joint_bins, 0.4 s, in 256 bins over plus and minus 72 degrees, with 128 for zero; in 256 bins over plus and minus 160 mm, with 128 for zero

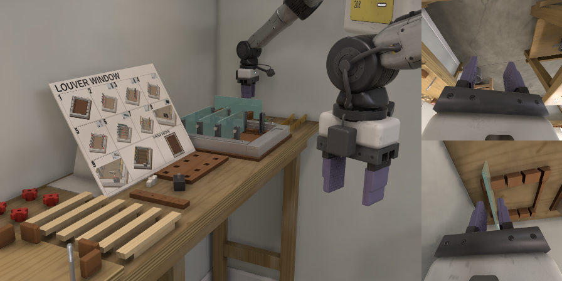R joints -6 81 -40 43 121 -53 -21, 191 -835 95, 0 1 -100, 56 83 1, 23. L joints 30 91 -66 137 63 -66 87, 265 401 200, 0 1 -100, -57 82 1, 52. Torso joints 594. Base. Camera 527 1003 453, -10 -95 -28, -99 10 0

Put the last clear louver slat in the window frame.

138 118 128 116 118 125 125 64 128 128 128 128 128 128 128 141 128 128 128 128
